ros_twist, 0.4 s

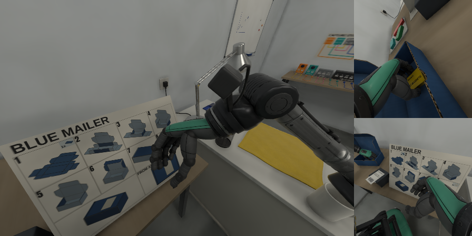R 341 -4 974, -46 38 -80, 76 64 -12, 40, tips 15 19 124, 21 75 125, 4 74 125, -12 75 122, -28 77 109. L 230 661 770, 17 21 -96, -78 62 0, 49, tips 15 -17 125, 21 -81 126, 4 -81 126, -12 -77 121, -27 -77 109. Base. Camera 205 -9 1205, 81 -9 -58, -9 -100 2

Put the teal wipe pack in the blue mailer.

right_twist: {linear: {x: 0.000, y: 0.000, z: 0.000}, angular: {x: 0.00, y: 0.00, z: 0.00}}
right_gripper: {position: 0.040}
right_thumb: {thumb_x: 0.000, thumb_y: 0.000, thumb_z: 0.000}
right_index: {index_x: 0.000, index_y: 0.000, index_z: 0.000}
right_middle: {middle_x: 0.000, middle_y: 0.000, middle_z: 0.000}
right_ring: {ring_x: 0.000, ring_y: 0.000, ring_z: 0.000}
right_little: {little_x: 0.000, little_y: 0.000, little_z: 0.000}
left_twist: {linear: {x: 0.000, y: 0.000, z: 0.003}, angular: {x: 0.00, y: 0.00, z: 0.00}}
left_gripper: {position: 0.058}
left_thumb: {thumb_x: 0.000, thumb_y: 0.006, thumb_z: 0.000}
left_index: {index_x: 0.000, index_y: 0.004, index_z: 0.000}
left_middle: {middle_x: 0.000, middle_y: 0.000, middle_z: 0.000}
left_ring: {ring_x: 0.000, ring_y: -0.007, ring_z: 0.000}
left_little: {little_x: 0.000, little_y: -0.012, little_z: 0.000}
cmd_vel: {linear: {x: 0.000, y: 0.000}, angular: {z: 0.000}}
